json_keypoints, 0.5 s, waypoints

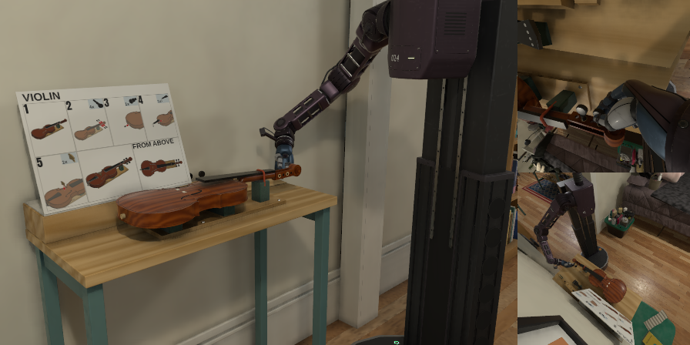R 303 -343 878, 41 91 -6, 2 -8 -100, 2, tips 15 32 104, 18 47 105, 6 46 104, -8 36 47, -18 35 43. Base. Camera 948 1014 1248, -38 -89 -24, -92 39 -1
{"arm": {"points": [254.6, -452.5, 886.0, 303.2, -342.3, 889.2, 303.7, -344.0, 867.7], "thumb": [14.7, 32.5, 104.3], "index": [18.2, 47.4, 105.1], "middle": [5.9, 46.0, 104.4], "ring": [-8.1, 35.9, 47.0], "little": [-18.3, 34.8, 42.6]}, "base": [0.0, 0.0, 0.000]}

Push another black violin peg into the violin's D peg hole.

{"arm": {"points": [256.7, -456.2, 885.5, 304.9, -346.0, 888.7, 305.5, -347.5, 868.8], "thumb": [12.6, 56.9, 91.8], "index": [16.6, 33.3, 98.4], "middle": [4.3, 34.5, 97.9], "ring": [-8.2, 36.1, 47.0], "little": [-18.1, 34.8, 42.5]}, "base": [0.3, -0.1, 0.001]}
